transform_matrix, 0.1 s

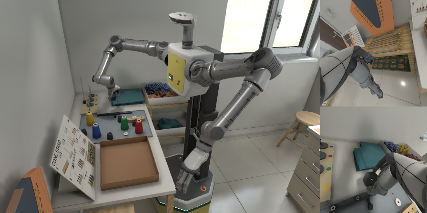R 450 -397 138, 13 -17 -98, -79 -61 0, 33, tips 13 15 134, 17 83 135, 7 47 73, -11 45 65. L 378 618 213, 0 0 -100, -92 -40 0, 104, tips 9 10 133, 25 -112 135, 6 -113 135, -11 -113 131. Base. Camera 784 1188 948, -37 -79 -49, -91 42 2
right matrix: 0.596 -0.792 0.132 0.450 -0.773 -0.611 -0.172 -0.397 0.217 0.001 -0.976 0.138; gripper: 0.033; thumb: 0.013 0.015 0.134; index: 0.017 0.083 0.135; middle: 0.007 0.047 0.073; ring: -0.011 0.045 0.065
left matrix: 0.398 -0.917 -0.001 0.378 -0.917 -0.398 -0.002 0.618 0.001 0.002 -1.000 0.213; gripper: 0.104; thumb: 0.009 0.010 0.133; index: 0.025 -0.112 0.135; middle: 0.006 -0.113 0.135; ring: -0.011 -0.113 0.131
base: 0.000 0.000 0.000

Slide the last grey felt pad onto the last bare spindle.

right matrix: 0.611 -0.779 0.143 0.493 -0.758 -0.627 -0.176 -0.418 0.227 -0.001 -0.974 0.159; gripper: 0.019; thumb: 0.013 0.020 0.134; index: 0.017 0.078 0.135
left matrix: 0.398 -0.917 -0.001 0.378 -0.917 -0.398 -0.001 0.618 0.000 0.001 -1.000 0.213
